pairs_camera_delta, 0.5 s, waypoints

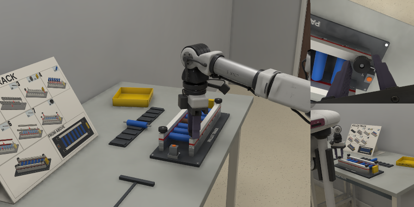R 113 82 1097, 1 94 34, 18 34 -92, 37. Base. Camera 1354, -1 -94 -34

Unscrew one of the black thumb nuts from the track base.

position x=+1 y=+0 z=+0 rotation rx=+0.1 ry=+26.2 rz=+9.5 grip=-18 | base forward=+0 left=+0 turn_left=+0.0
